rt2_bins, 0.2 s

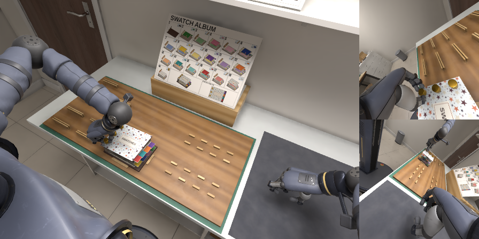R 465 -433 115, 0 0 -100, 0 100 0, 17, tips 17 24 107, 17 69 107, 6 43 74, -10 40 66, -21 39 60. L 361 211 91, 0 0 -100, 27 -96 0, 15, tips 16 -31 124, 25 -61 125, 6 -61 125, -10 -42 56, -22 -42 51. Base. Camera 92 -241 748, 58 29 -76, 48 -87 3

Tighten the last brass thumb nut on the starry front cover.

0 128 128 128 128 128 128 209 128 128 128 128 128 128 128 128 128 128 128 128 128 128 128 127 129 129 128 128 175 199 128 129 128 129 125 128 128 126 128 128 128 128 128 128 128 128 128 128
